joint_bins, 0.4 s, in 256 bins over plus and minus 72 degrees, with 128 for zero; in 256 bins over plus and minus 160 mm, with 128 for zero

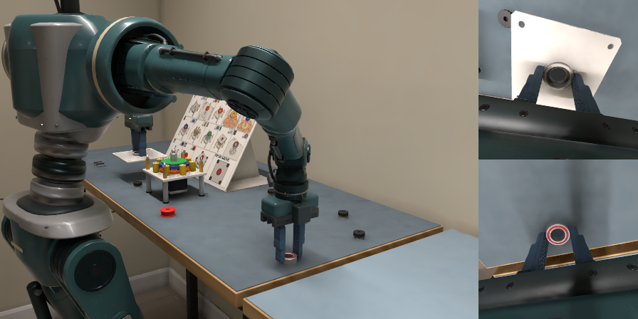R joints 79 96 -115 124 -111 60 -46, 258 -413 19, 0 0 -100, 98 -18 0, 34. L joints 67 72 -82 114 78 -80 32, 388 335 85, 0 0 -100, 17 98 0, 43. Torso joints 475. Base. Camera -480 -1050 455, 67 71 -24, 73 -69 0

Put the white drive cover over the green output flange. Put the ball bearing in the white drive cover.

128 128 128 128 128 128 128 60 136 121 135 138 135 113 143 82 128 128 128 128
